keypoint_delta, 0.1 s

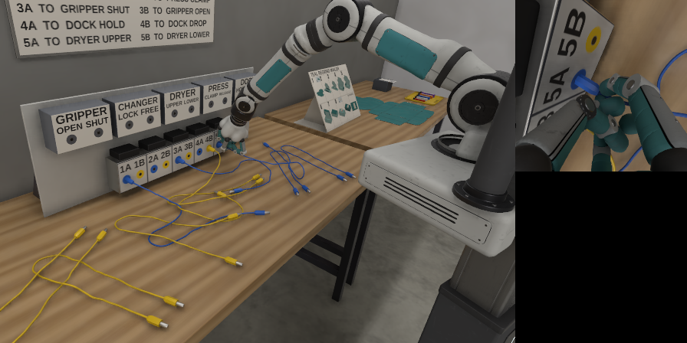R -75 529 1243, -28 85 44, 27 51 -82, 27, tips 0 28 99, 9 -2 144, 16 22 108, -4 8 144, 14 5 118. Base. Camera 593, 4 45 89, 100 -9 0

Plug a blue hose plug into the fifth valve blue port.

R503500497497497505500502498t500499501i481502487m500500500r509483487l501501498
